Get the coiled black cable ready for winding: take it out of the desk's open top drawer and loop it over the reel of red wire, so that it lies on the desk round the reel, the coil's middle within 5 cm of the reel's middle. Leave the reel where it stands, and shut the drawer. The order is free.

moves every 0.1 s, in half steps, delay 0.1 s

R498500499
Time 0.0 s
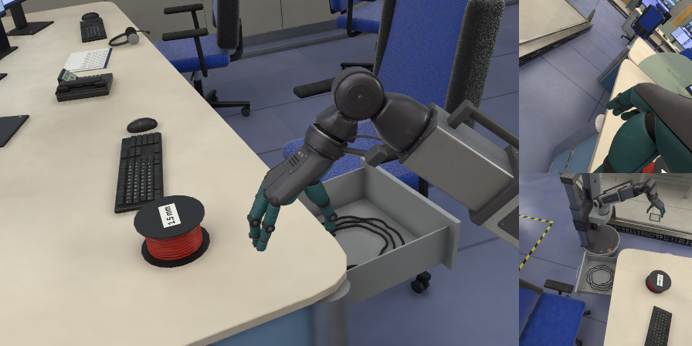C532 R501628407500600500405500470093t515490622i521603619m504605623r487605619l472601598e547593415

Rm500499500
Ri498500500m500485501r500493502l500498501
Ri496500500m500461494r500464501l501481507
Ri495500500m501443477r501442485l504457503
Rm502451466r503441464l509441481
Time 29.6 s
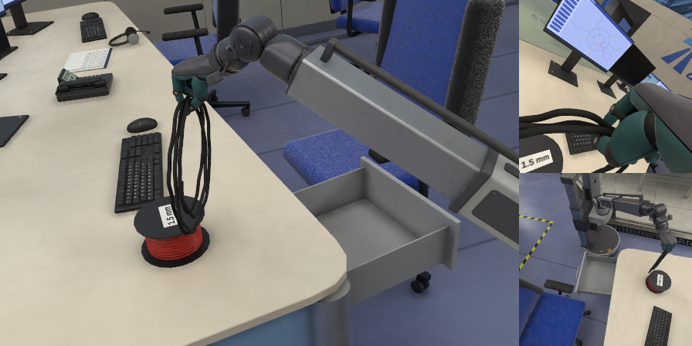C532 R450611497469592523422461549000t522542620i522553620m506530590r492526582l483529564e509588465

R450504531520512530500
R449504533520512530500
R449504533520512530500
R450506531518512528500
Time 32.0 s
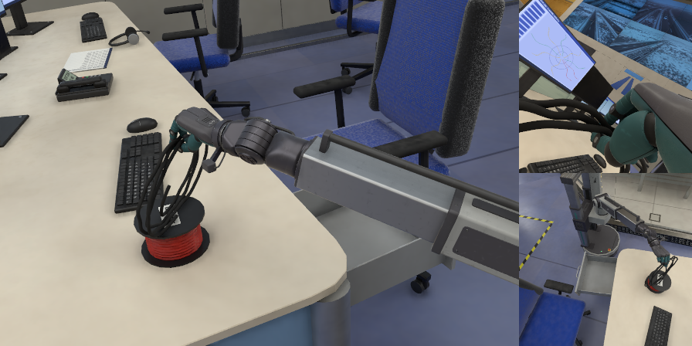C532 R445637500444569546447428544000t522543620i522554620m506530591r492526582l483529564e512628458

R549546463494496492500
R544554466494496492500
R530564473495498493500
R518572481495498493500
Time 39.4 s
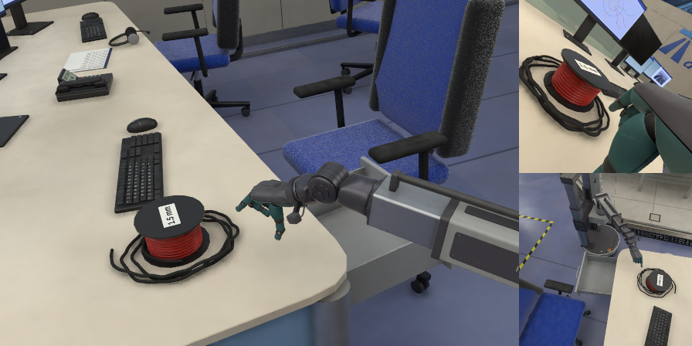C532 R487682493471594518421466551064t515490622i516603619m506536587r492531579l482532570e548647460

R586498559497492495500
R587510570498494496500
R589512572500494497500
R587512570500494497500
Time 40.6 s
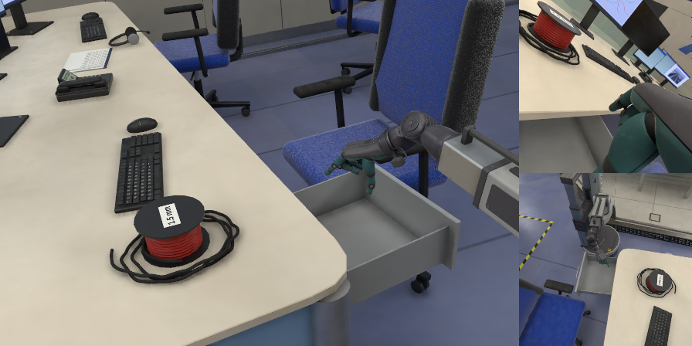C532 R544687534474596511412472539064t515490622i516603619m506536587r492531579l482532570e596650500

R594514556500494497500
R594516553500494497500
R595518551500494497500
R597518550
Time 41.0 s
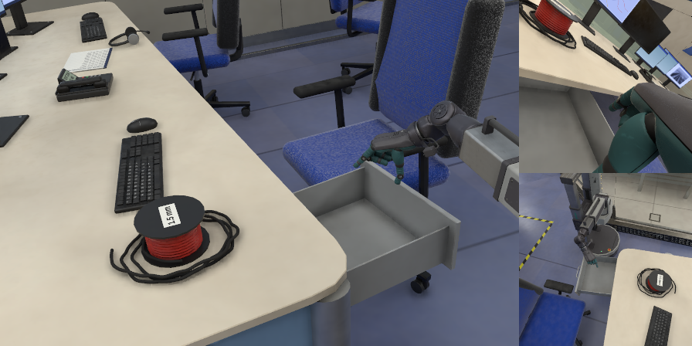C532 R565691546474596509410473535064t515490622i516603619m506536587r492531579l482532570e613653512

R598518548500496500500
R598516548500494500500
R601516548501494498500
R598518545500494497500
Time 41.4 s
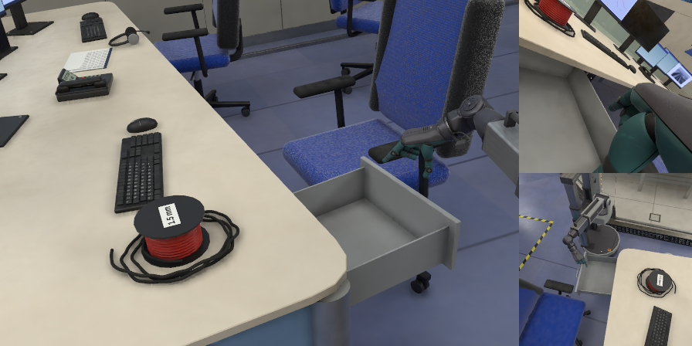C532 R586695556474596508409472531064t515490622i516603619m506536587r492531579l482532570e631656523

R596520547500494497500
R594526547500494500500
R591538545500494500500
R574558536500492497500
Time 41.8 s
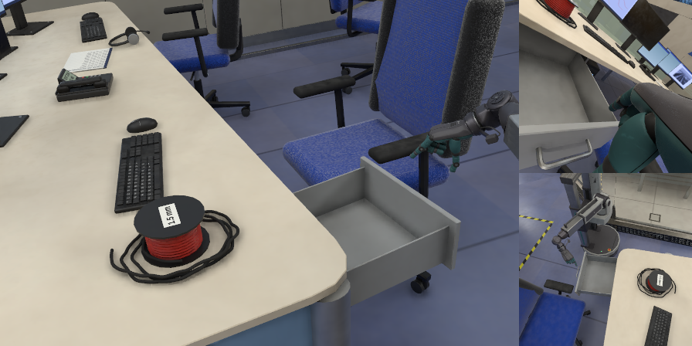C532 R607701566473596507408472527064t515490622i516603619m506536587r492531579l482532570e649661535

R554574529500488497500
R532588521501488498500
R515596513501488498500
R505598507501488498500
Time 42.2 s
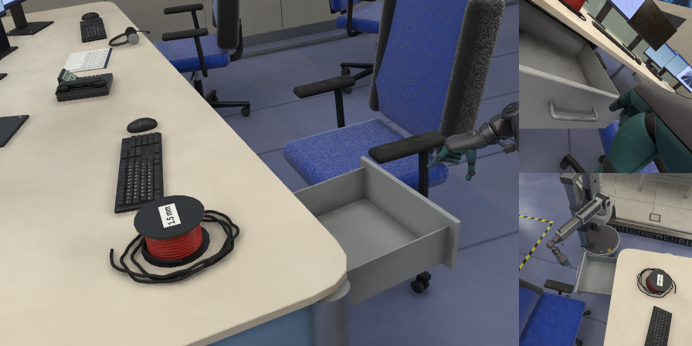C532 R617718572473596505406473519064t515490622i516603619m506536587r492531579l482532570e656677544

R502592504500488500500
R500576503500492500500
R499556502501494498500
R500530500
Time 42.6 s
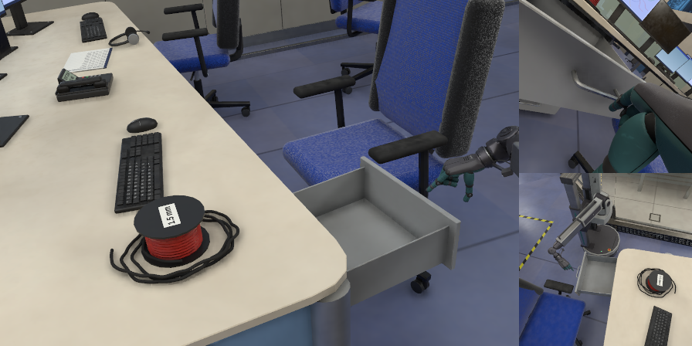C532 R618736573473596503405473512064t515490622i516603619m506536587r492531579l482532570e657692548

hold
hold
hold
hold
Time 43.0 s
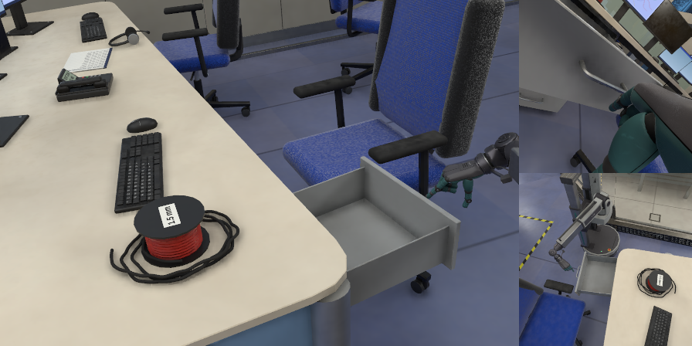C532 R618739573473596503404473511064t515490622i516603619m506536587r492531579l482532570e657693548

hold
R498496499
hold
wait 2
R482498490
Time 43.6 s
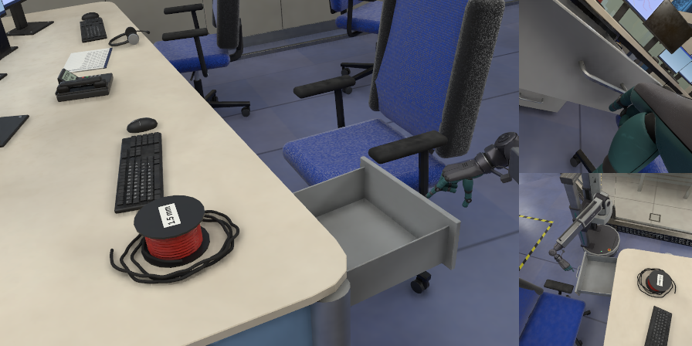C532 R618738573473596503404473511064t515490622i516603619m506536587r492531579l482532570e657692548

R466498482
R457498477500498500500
R454498477
R444498474500496500500
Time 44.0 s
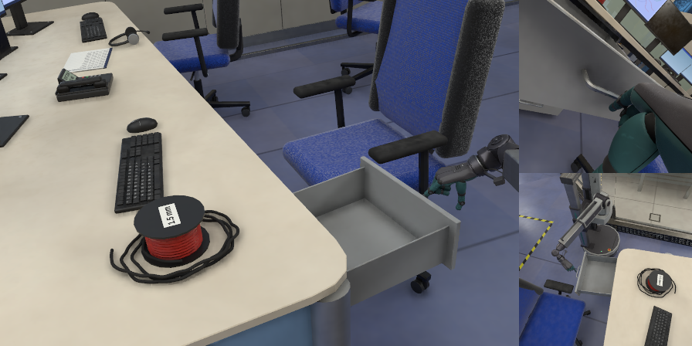C532 R610738569473596503404473510064t515490622i516603619m506536587r492531579l482532570e650692544

R429498466500494500500
R417498459500492500500
R409498455500492500500i502506498
R405498454500490500500
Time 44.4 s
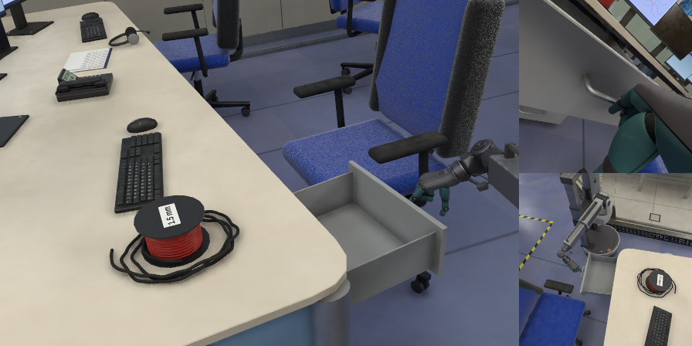C532 R594738562473596501404473506062t515490622i514599620m506536587r492531579l482532570e636692539

R405498454500490500500i503507498
R405498454i503508498
R406498453500496500500
R405498452i502508497
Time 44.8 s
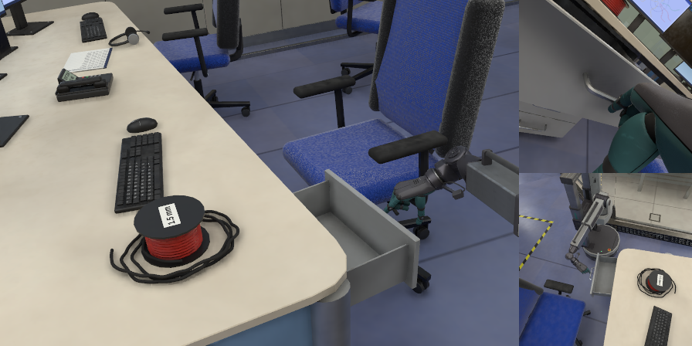C532 R574738553474597500403474502063t515490622i516601619m506536587r492531579l482532570e619692532

R408498451
R408498451i501508497
R408496451
R409496453
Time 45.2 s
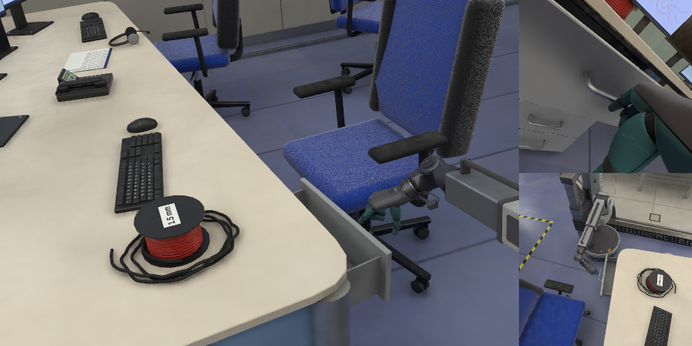C532 R555739543474597500403474501064t515490622i516602619m506536587r492531579l482532570e603692523

R415498455i501508497
R426498461i500508497
R440496468
R457496477
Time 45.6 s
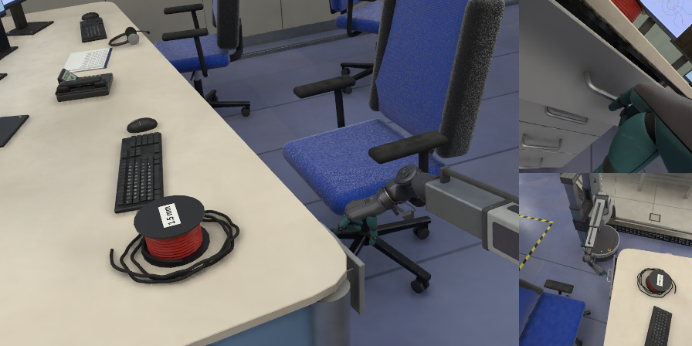C532 R540739535474597500403474501065t515490622i516604618m506536587r492531579l482532570e590692516

R469496484
R478496489
R482498490
R485498490
